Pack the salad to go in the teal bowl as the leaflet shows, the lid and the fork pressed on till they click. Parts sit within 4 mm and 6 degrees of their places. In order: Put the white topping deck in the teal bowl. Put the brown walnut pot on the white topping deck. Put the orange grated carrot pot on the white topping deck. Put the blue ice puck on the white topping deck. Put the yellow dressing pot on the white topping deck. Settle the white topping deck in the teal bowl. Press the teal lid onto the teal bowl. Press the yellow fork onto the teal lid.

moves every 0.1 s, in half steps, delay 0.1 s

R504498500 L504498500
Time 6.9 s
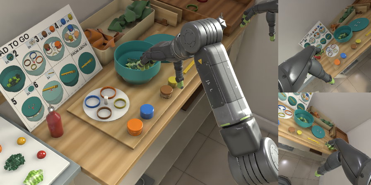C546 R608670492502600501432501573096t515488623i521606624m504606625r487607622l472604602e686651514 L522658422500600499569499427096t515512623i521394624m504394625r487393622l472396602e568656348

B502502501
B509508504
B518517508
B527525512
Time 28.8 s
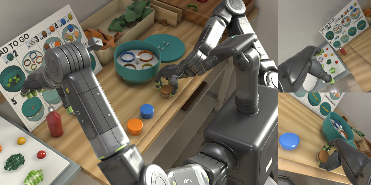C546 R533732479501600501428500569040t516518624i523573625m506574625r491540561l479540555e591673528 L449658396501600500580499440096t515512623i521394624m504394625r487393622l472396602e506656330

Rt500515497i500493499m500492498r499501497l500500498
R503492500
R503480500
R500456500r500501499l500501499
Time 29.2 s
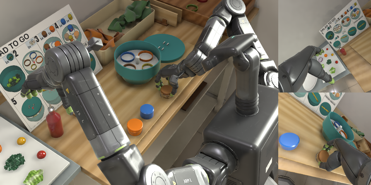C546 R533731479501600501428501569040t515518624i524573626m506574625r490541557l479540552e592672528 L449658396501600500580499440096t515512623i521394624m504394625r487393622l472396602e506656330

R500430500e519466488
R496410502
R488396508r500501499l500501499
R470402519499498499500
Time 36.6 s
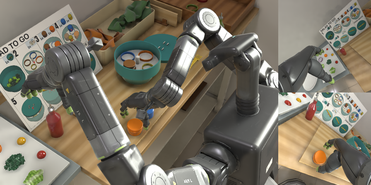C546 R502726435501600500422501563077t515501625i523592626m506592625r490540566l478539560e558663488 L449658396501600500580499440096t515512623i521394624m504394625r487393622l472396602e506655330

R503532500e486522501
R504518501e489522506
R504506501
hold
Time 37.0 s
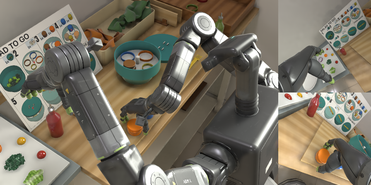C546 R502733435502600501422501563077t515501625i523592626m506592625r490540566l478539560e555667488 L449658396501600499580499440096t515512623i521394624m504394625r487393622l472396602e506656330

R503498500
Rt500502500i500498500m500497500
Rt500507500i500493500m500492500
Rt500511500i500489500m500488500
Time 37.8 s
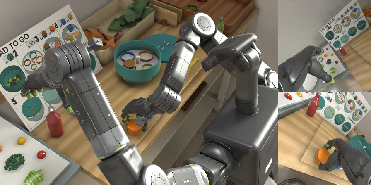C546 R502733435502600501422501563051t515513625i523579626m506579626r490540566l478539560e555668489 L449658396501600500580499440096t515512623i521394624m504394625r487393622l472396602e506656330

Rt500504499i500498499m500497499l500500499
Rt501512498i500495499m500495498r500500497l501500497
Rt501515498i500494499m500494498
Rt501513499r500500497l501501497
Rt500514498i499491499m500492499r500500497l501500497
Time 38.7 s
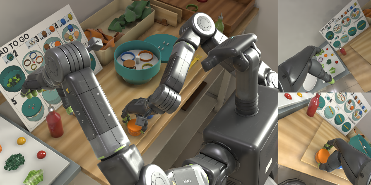C546 R502733435502600501422501563048t515514624i524577625m506577625r490540560l479540554e555668489 L449658396501600500580499440096t515512623i521394624m504394625r487393622l472396602e506656330

R503496500
R503486500r500501498l500501498
R503470500
R501442501
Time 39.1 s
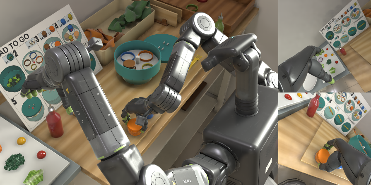C546 R502731435502600501422501563048t515514624i524577625m506577625r490541557l479540552e555667489 L449658396501600500580499440096t515512623i521394624m504394625r487393622l472396602e506656330

R502418504r500501499l500501499
R505402515e537452501
R507398528e550444504
R511406550r500502499e552456525
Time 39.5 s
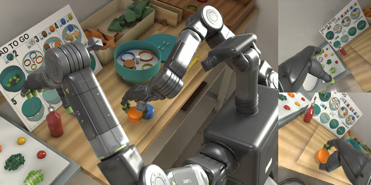C546 R503714437502600501422501563048t515514624i524577625m506577625r490542556l478541551e560661489 L449658395501600500580499440096t515512623i521394624m504394625r487393622l472396602e506656330

R514426571e548480545
R514452593e547496564
R514474607
R515488610
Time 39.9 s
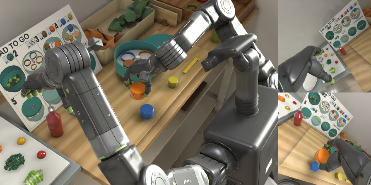C546 R504701453502600501422501563048t515514624i524577625m506577625r490543556l478541551e571655498 L449658396501600500580499440096t515512623i521394624m504394625r487393622l472396602e506656330

R517496610
R517498607
R519496608
R519496608
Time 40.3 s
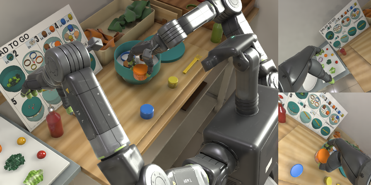C546 R507700476502600501422501563048t515514624i524577625m506577625r490543556l478541551e581659513 L449658396501600500580499440096t515512623i521394624m504394625r487393622l472396602e506656330

R519496608
R517496610e556526545
R517496607e550528540
R514500607e545538540
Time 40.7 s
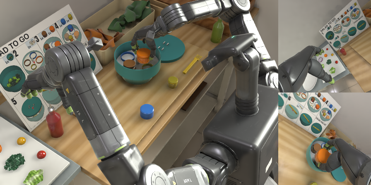C546 R510700498502600501422501563048t515514624i524577625m506577625r490543556l478541551e593665525 L449658396501600500580499440096t515512623i521394624m504394625r487393622l472396602e506656330

R516508603
R513526584
R509538559
R505542531
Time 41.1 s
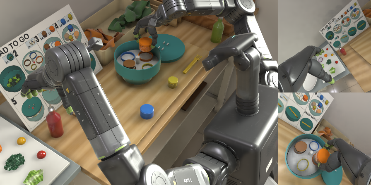C546 R512704518502600501422501563048t515514624i524577625m506577625r490543556l478541551e601673532 L449658396501600500580499440096t515512623i521394624m504394625r487393622l472396602e506656330

R502538513t502515498
R503528503
R503518500
hold
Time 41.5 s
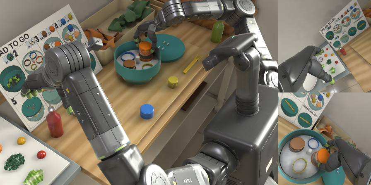C546 R512712521502600501422501563048t516514624i524577625m506577625r490543556l478541551e603678535 L449658396501600500580499440096t515512623i521394624m504394625r487393622l472396602e506656330

hold
hold
R503504500
R503510500
R504516501
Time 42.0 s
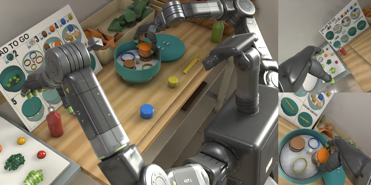C546 R512712521502600501422501563048t516514624i524577625m506577625r490543556l478541551e603678535 L449658396501600500580499440096t515512623i521394624m504394625r487393622l472396602e506656330

R504516501
R503516500
R503516500
R503514500
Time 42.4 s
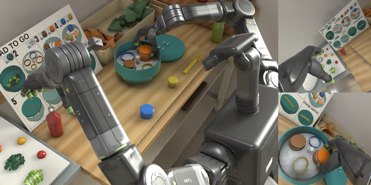C546 R513716521502600501422501563048t516514624i524577625m506577625r490543556l478541551e604680536 L449658396501600500580499440096t515512623i521394624m504394625r487393622l472396602e506656330

R501510499
R501504499
hold
hold
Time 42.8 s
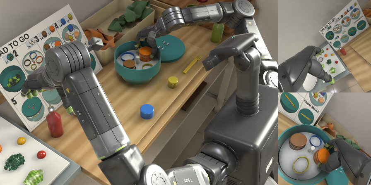C546 R513718521502600501422500563048t516514624i524577625m506577625r490543556l478541551e604681536 L449658396501600500580499440096t515512623i521394624m504394625r487393622l472396602e506656330

R503504500t500508499i500496499m500496499
Rt500501500i500500501m500500501
Rt500499500i500501500m500501500
Rt500499500i500502500m500502500
Rt500498500i500502499m500502499
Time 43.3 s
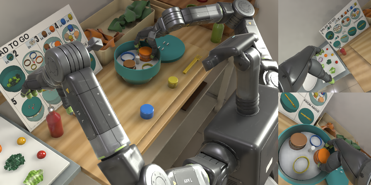C546 R513719521502600501422501563051t516512624i524579625m506578626r490543556l478541551e604681536 L449658396501600499580499440096t515512623i521394624m504394625r487393622l472396602e506656330

Rt500498500i500503500m500503500
Rt500493500i500508500m500509500r500498504l500500502
Rt500495500l500499503
Rr500498507l501498506
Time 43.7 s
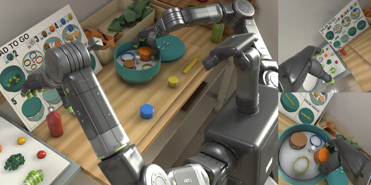C546 R513719521502600501422501563062t516508624i524585625m506584625r490542558l478541552e604681536 L449658396501600499580499440096t515512623i521394624m504394625r487393622l472396602e506656330

Rt499500500r500500504
Rm500502500r500500504l500500503
Rm500502500l500500502
Rr500500502l500500502
Rm500503500r500499502
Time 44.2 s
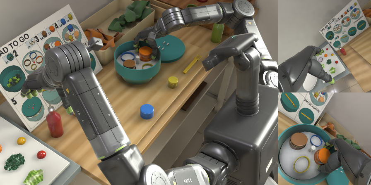C546 R513719520502600501422501563066t515506624i524587625m506587625r490541564l478539558e604681536 L449658396501600500580499440096t515512623i521394624m504394625r487393622l472396602e506656330

R501492501
R500480500
R501462493499504501500
R503446479500508500500
R504444453500516500500t500497500i500503500m500502500e476456476
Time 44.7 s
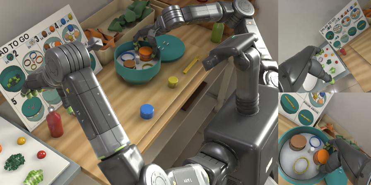C546 R512715520502600501423501564067t515506624i524587625m507589625r490540566l478539559e603680535 L449658396501600499580499440096t515512623i521394624m504394625r487393622l472396602e506656330

R504462420500526500500m500501500e460448464
R506480398500534500500
R506492388500538500500
R505494386500538500500
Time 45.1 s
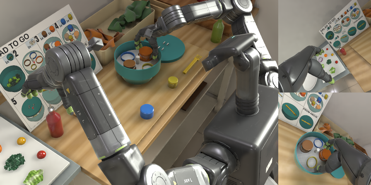C546 R513707505502600500435501576071t515504624i524590625m506590625r490540566l478539559e596670528 L449659396501600499580499440096t515512623i521394624m504394625r487393622l472396602e506656330

R506498385500538500500e434436417
R503498382500538500500e442422397
R502498384500540500500e444430386
R501502385499538499500e440456390
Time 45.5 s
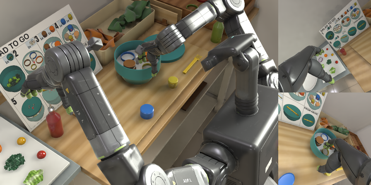C546 R514707481501600501458500591072t515504624i524590625m506590625r490540566l478539559e582657511 L449658396501600499580499440096t515512623i521394624m504394625r487393622l472396602e506656330

R502510387499538499500
R502524405499532501500e437504420
R501548433499522501500e443522449
R499560465497512500500
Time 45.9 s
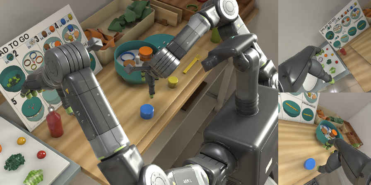C546 R515709458501600500484500599072t515504624i524590625m506590625r490540566l478539559e570651490 L449658395501600500580499440096t515512623i521394624m504394625r487393622l472396602e506656330

R501558487
R503546497500502500500
R503528500
R503514500
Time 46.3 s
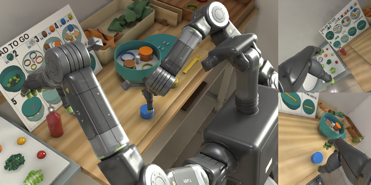C546 R514721453502600499490501599072t515504624i524590625m506590625r490540566l478539559e564656487 L449658396501600499580499440096t515512623i521394624m504394625r487393622l472396602e506655330

hold
hold
hold
R503510503
R502524504e485522511
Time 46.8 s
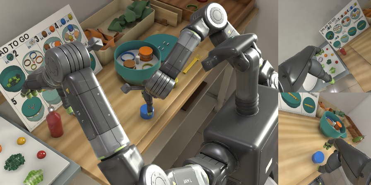C546 R514723453502600500490500599072t515504624i524590625m506590625r490540566l478539559e563657487 L449658396501600500580499440096t515512623i521394624m504394625r487393622l472396602e506656330

R502536504e477538517
R501538501e480536514
R503532500
R503518500499498501500
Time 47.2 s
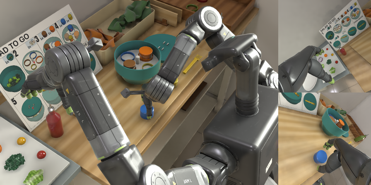C546 R514730453502600500489501599072t515504624i524590625m506590625r490540566l478539559e559663490 L449659396501600499580499440096t515512623i521394624m504394625r487393622l472396602e506656330

R503506500
R504500501500500500500
hold
Rt500504500i500496500m500497500
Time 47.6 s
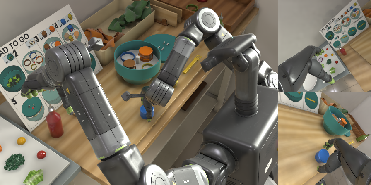C546 R514733453501600499489501599072t515504624i524590625m506590625r490540566l478539559e559664490 L449658395501600500580499440096t515512623i521394624m504394625r487393622l472396602e506656330

Rt500510500i500490500m500492500
Rt500513500i500487500m500488500
R503498500t500512500i500488500m500488500
Rt500504500i500495500m500495500
